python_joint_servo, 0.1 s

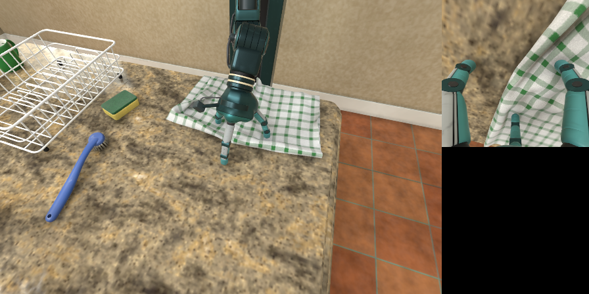R joints -17 34 88 -13 -84 -163, 595 130 16, 2 0 -100, -100 6 -2, 148, tips 0 -84 152, 72 42 153, -73 42 153. Torso joints 675. Camera 988 247 498, -57 -24 -79, -34 94 -4
arm.servo_j([-0.297, 0.601, 1.544, -0.233, -1.463, -2.840])
arm.gripper.move(0.148)
arm.move_thumb(0.000, -0.084, 0.152)
arm.move_index(0.072, 0.042, 0.153)
arm.move_middle(-0.073, 0.042, 0.153)
torso.move(0.675)

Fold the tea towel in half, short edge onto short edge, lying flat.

arm.servo_j([-0.281, 0.675, 1.383, -0.231, -1.366, -2.834])
arm.gripper.move(0.136)
arm.move_index(0.070, 0.040, 0.154)
arm.move_middle(-0.069, 0.040, 0.154)
